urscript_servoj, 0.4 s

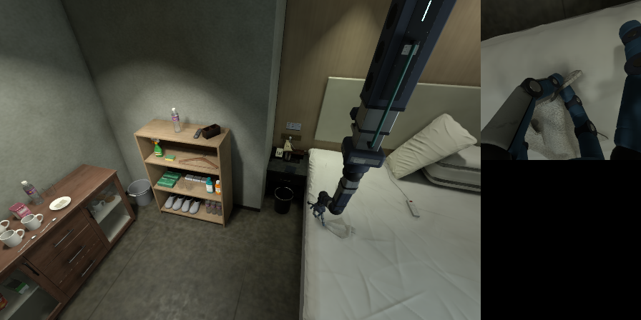R joints -10 -1 71 -1 -70 69, 264 49 29, 0 0 -100, 53 -85 0, 0, tips 0 -7 149, 90 0 145, -2 8 148, -101 0 140. Torso joints 474. Base. Camera -1074 373 1529, 78 21 -60, 25 -97 0
servoj([-0.1792, -0.0130, 1.2366, -0.0107, -1.2208, 1.2035])
rq_move(255)
set_thumb([0.000, -0.007, 0.149])
set_index([0.090, 0.000, 0.145])
set_middle([-0.002, 0.008, 0.148])
set_ring([-0.101, 0.000, 0.140])
set_torso([0.474])
set_base([0.000, 0.000, 0.0000])

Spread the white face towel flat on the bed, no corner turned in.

servoj([-0.1824, -0.0109, 1.2352, -0.0072, -1.2214, 1.2041])
set_thumb([0.000, 0.026, 0.125])
set_middle([0.000, -0.033, 0.113])
set_ring([-0.101, 0.000, 0.139])
set_base([0.047, 0.052, -0.1884])
